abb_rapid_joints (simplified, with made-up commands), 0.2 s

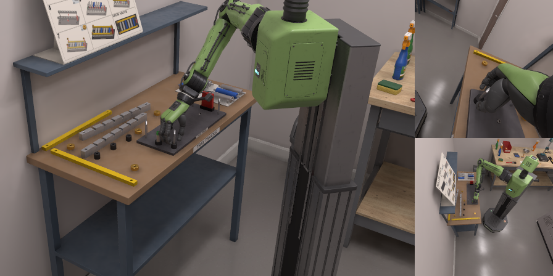R joints -57 82 116 -6 65, 298 -335 44, 1 10 -100, 91 42 5, 32, tips 15 23 125, 24 70 125, 6 70 125, -10 40 66. Torso joints 819. Base. Camera 641 1253 964, -25 -84 -49, -97 26 5
MoveAbsJ [-56.6,82.3,115.6,-6.3,64.8], v10, fine, tool0;
g_MoveTo 31.5;
Set_thumb [14.9,23.3,124.6];
Set_index [23.6,69.8,125.3];
Set_middle [6.1,69.9,125.1];
Set_ring [-10.0,40.4,65.8];
Set_torso [819.4];
Set_base [0.0,0.0,0.0];

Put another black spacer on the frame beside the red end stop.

MoveAbsJ [-57.2,84.5,114.9,-5.0,64.4], v50, fine, tool0;
g_MoveTo 35.5;
Set_thumb [14.9,21.3,124.6];
Set_index [23.6,71.8,125.3];
Set_middle [6.1,71.9,125.0];
Set_ring [-10.0,40.4,65.9];
Set_torso [820.5];
